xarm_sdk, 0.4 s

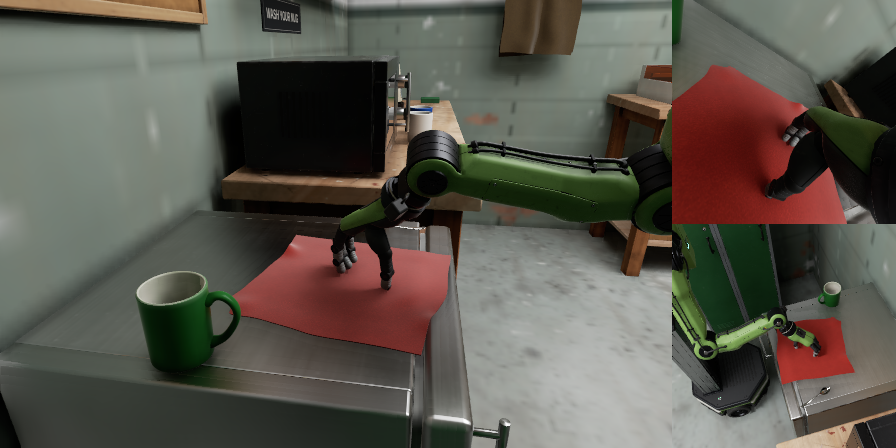R 469 -347 16, -2 -7 -100, 87 -50 2, 69, tips 15 5 125, 21 89 125, 4 89 125, -13 90 122. Camera 389 282 354, 18 -91 -37, -98 -19 -2
arm.set_servo_cartesian([468.6, -346.6, 15.9, 179.0, 4.0, 60.2])
arm.set_gripper_position(611)
arm.move_thumb(15.3, 5.1, 125.3)
arm.move_index(21.1, 89.2, 125.3)
arm.move_middle(3.7, 89.0, 124.9)
arm.move_ring(-12.5, 89.9, 121.7)

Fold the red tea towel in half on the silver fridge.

arm.set_servo_cartesian([443.2, -348.6, 14.5, 178.8, 5.3, 61.8])
arm.set_gripper_position(625)
arm.move_thumb(15.8, 3.1, 124.2)
arm.move_middle(3.7, 89.2, 124.9)
arm.move_ring(-12.8, 90.0, 122.0)
